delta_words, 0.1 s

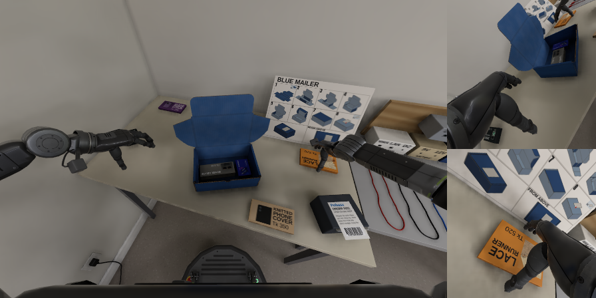R 442 591 441, 0 100 0, 34 0 94, 96, tips 15 -25 116, 21 115 119, 4 118 118, -13 118 116, -28 114 95. L -301 436 339, 15 98 15, -69 21 -70, 96, tips 15 13 123, 21 -104 125, 4 -106 125, -13 -106 121, -28 -105 102. Base. Head 0 49. Camera 1409, 0 76 64, 100 0 0

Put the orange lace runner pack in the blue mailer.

R down 5 tipaway 0t500503501i501500500m500499501r500501500l500501500 L right 0t500500500i500498500l500500500 B500500500 E500500
